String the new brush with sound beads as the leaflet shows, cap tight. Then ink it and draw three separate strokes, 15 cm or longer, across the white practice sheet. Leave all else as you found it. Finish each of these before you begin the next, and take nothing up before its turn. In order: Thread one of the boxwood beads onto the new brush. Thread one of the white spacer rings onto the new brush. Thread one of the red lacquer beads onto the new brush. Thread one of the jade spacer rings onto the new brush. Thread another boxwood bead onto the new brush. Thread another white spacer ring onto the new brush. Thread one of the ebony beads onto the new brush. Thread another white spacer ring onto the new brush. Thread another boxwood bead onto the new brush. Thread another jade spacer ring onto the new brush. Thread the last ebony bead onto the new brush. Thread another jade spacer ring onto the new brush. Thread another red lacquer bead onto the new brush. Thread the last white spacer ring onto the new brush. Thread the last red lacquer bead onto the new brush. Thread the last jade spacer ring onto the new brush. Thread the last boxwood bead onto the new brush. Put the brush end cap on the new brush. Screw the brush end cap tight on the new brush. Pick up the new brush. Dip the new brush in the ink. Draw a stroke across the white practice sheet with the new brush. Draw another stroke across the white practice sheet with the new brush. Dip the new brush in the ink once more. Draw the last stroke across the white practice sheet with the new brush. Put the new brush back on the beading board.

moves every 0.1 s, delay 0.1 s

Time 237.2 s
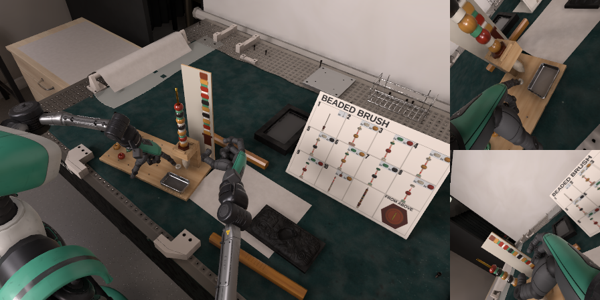C546 R494658407434500575575500566028t516517607i516577608m506544574r490540566l478539560e490674274 L437713431480597487420476445087t515512623i526364605m506457574r490460566l479461559e346673451

hold
hold
L501502500
L502504501
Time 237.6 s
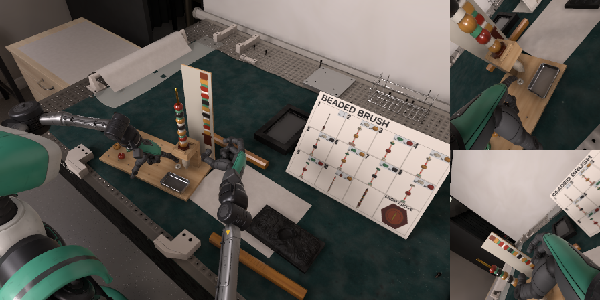C546 R494658407434500575575500566028t516517607i516577608m506544574r490540566l478539560e490674274 L437714431480597487420476445090t515512623i527357597m506457574r490460566l479461559e346673451

L502505500
L502504500
hold
L501501500
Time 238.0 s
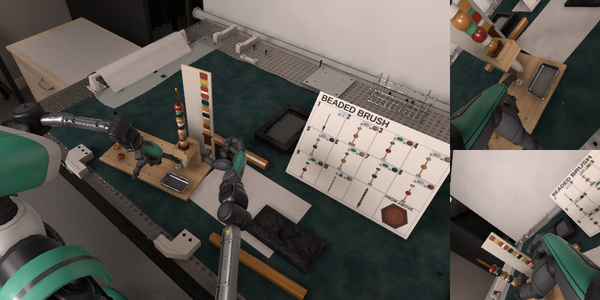C546 R494658408434500575575500566028t516517607i516577608m506544574r490540566l478539560e490674274 L438715431480597487420476445090t515512623i527357597m506457574r490460566l479461559e347674450

hold
hold
L498502500
L498505499
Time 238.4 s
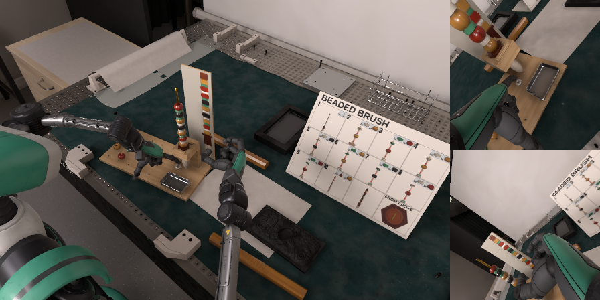C546 R494658407434500575575500566028t516517607i516577608m506544574r490540566l478539560e490674274 L438716431480597487420476445091t515512623i527357597m506457574r490460566l479461559e347674450

L497507500
L497506500
L498505501
L499504500
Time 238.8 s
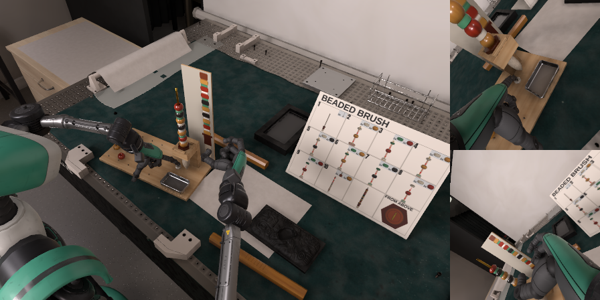C546 R494658408434500575575500566028t516517607i516577608m506544574r490540566l478539560e490674274 L437718431480597487420476445091t515512623i527357597m506457574r490460566l479461559e345675450

L500504501
L501503501
hold
L500501500i500501502
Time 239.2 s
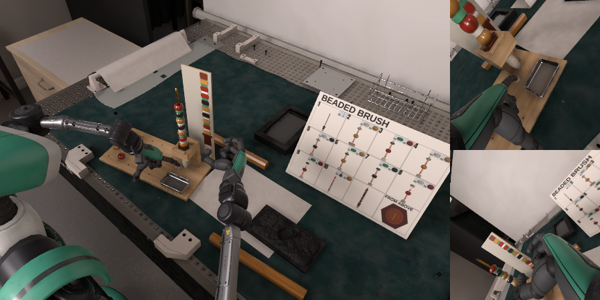C546 R494658407434500575575500566028t516517607i516577608m506544574r490540566l478539560e490674274 L437719432481597487420476445091t515512623i527357596m506457574r490460566l479461559e345675450

Li500503504
Li500503505
Li501503504
L498501500i501502503
L496501500i501501501
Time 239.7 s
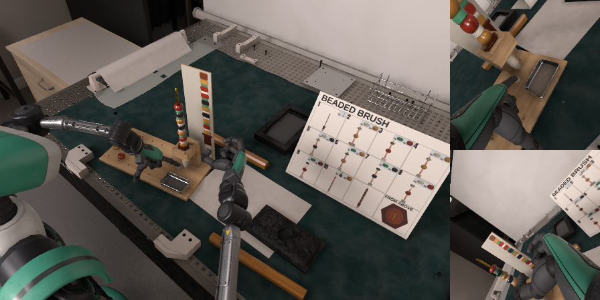C546 R494658407434500575575500566028t516517607i516577608m506544574r490540566l478539560e490674274 L437719432481597487420477445090t515512623i527357598m506457574r490460566l479461559e345675450

L494501501i501497496
L492501501i500495493
L492501501i499495493
L493500501i497495492
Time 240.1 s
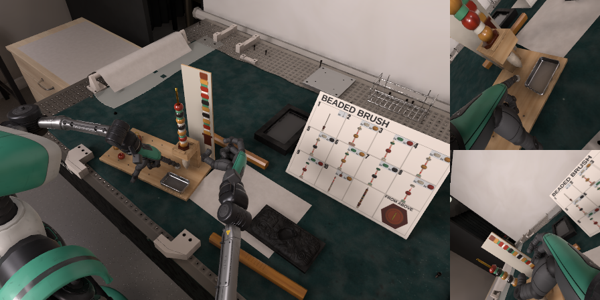C546 R494658407434500575575500566028t516517607i516577608m506544574r490540566l478539560e490674274 L435720432481597487420477445092t515512623i528354594m506457574r490460566l479461559e342675450

L493500501i497495492
L493500501i500498496
L494500501i501501501
L494500501i502502503
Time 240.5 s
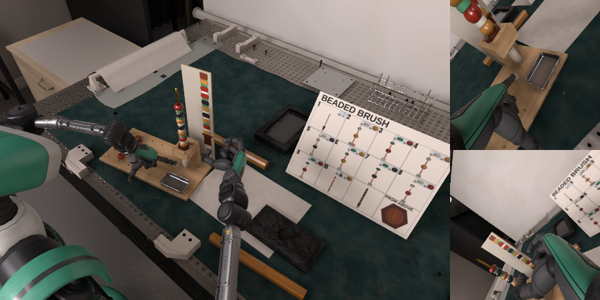C546 R494658407434500575575500566028t516517607i516577608m506544574r490540566l478539560e490674274 L432720433480597487420476445093t515512623i526352591m506457574r490460566l479461559e340675450

L494500501i502500500
L495500501i503498496
Li502497495
Li501496493
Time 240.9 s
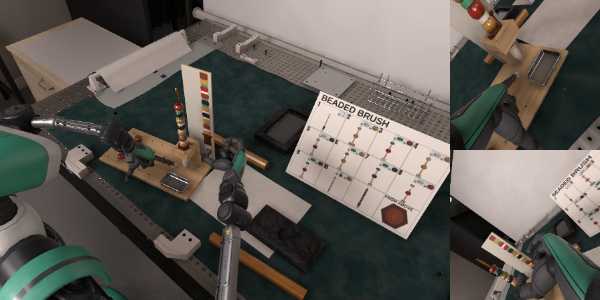C546 R494658407434500575575500566028t516517607i516577608m506544574r490540566l478539560e490674274 L430720433481597487420476445093t515512623i529352592m506457574r490460566l479461559e338675450

Li499495492
Li498498497
Li498503504
L499498500i499506509
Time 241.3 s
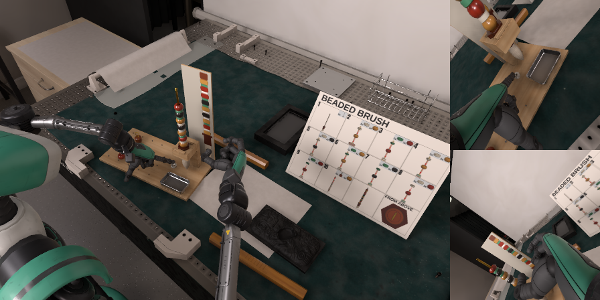C546 R494658407434500575575500566028t516517607i516577608m506544574r490540566l478539560e490674274 L430720433480597487420476445094t515512623i527350589m506457574r490460566l479461559e338675450

L499496500i499506508
L499495500i500506507
L500494499i500505506
L499492499i500502502
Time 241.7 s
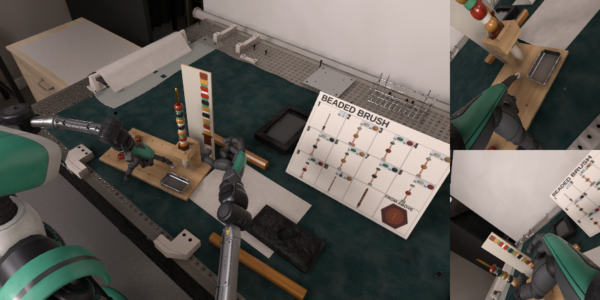C546 R494658407434500575575500566028t516517607i516577608m506544574r490540566l478539560e490674274 L430718433480597487420476445090t515512623i527358598m506457574r490460566l479461559e338675450

L499489500i500499499
L499488501
L499489501
L498489501i500499499
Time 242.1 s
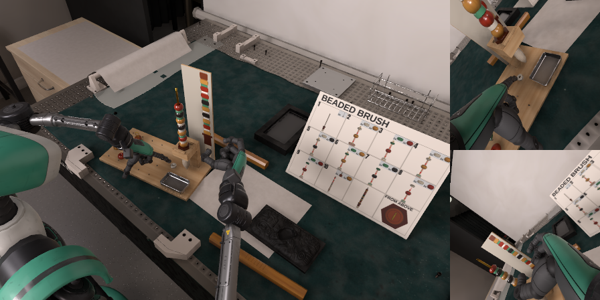C546 R494658407434500575575500566028t516517607i516577608m506544574r490540566l478539560e490674274 L430714433480597487420476445090t515512623i527357598m506457574r490460566l479461559e338673450

L498489501
L499492501
hold
hold
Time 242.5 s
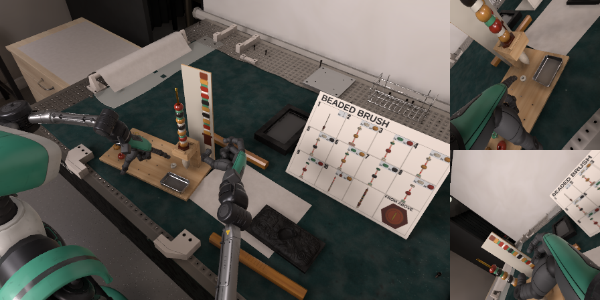C546 R494658407434500575575500566028t516517607i516577608m506544574r490540566l478539560e490674274 L429711434480597487420476445091t515512623i527356597m506457574r490460566l479461559e338672451

hold
Li499502502
Li496510510
Li492523519
Li490529521
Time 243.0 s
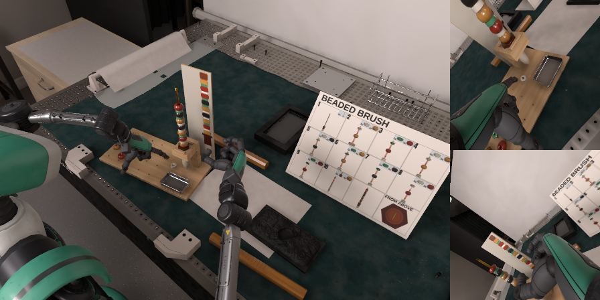C546 R494658407434500575575500566028t516517607i516577608m506544574r490540566l478539560e490674274 L429711434480597487420476445085t515512623i522367608m506457574r490460566l479461559e338672451

Li493527516
hold
hold
hold
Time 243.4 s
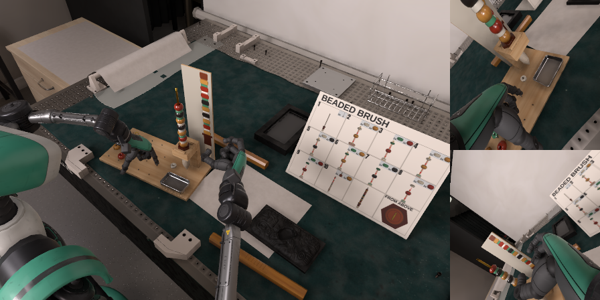C546 R494658407434500575575500566028t516517607i516577608m506544574r490540566l478539560e490674274 L429711434480597487420476445072t515512623i516394624m506457574r490460566l479461559e338672451

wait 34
L504500502501499499500t500492502i500509502
L508500504501497498500t500487502i500514502
L511500507502494497500t500485500i499516497e507498501
L513501509504493497500t500489496i500512492
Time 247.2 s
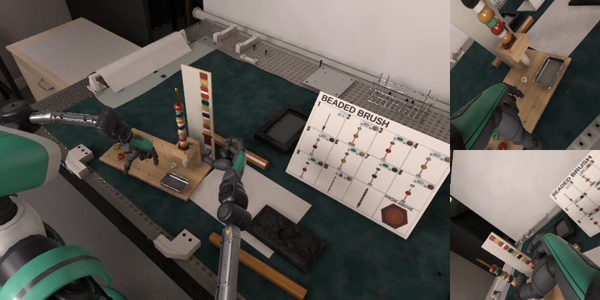C546 R494658407434500575575500566028t516517607i516577608m506544574r490540566l478539560e490674274 L432711435483598487422479441052t515500625i515409625m506457574r490460566l479461559e339672451

L516501511505492496500t500491491i500511485
L518501512505491495500t500488483i501511486
L519502514505490494500i501510491
L519502513505490494500t501489491i501509497
